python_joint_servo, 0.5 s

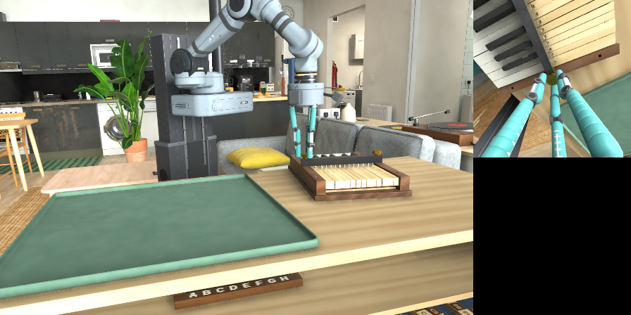R joints 61 -71 49 84 -14 54 107, 564 -57 93, 0 0 -100, 94 -35 0, 25. Torso joints 787. Base. Camera 1149 -894 303, -71 68 -21, 70 72 -4
arm.servo_j([1.057, -1.243, 0.862, 1.473, -0.249, 0.941, 1.864])
arm.gripper.move(0.025)
torso.move(0.787)
base.move(0.000, 0.000, 0.000)

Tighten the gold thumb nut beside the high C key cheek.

arm.servo_j([1.108, -1.301, 0.896, 1.413, -0.263, 0.977, 2.729])
arm.gripper.move(0.023)
torso.move(0.793)
